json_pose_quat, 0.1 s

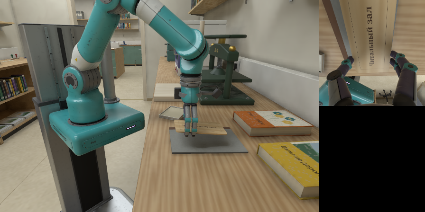R 419 160 63, 0 -1 -100, 72 -69 0, 76, tips 0 -46 123, 10 44 124, -10 44 124. Camera 727 -253 317, -68 65 -35, 69 72 -1
{"arm": {"position": [0.419, 0.160, 0.063], "rotation": [0.002, 0.919, 0.394, -0.003], "gripper": 0.076, "thumb": [0.000, -0.046, 0.123], "index": [0.010, 0.044, 0.124], "middle": [-0.010, 0.044, 0.124]}}

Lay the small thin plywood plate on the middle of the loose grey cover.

{"arm": {"position": [0.421, 0.186, 0.038], "rotation": [-0.002, 0.919, 0.393, -0.001], "gripper": 0.061, "thumb": [0.000, -0.036, 0.123], "index": [0.010, 0.037, 0.124], "middle": [-0.010, 0.037, 0.124]}}
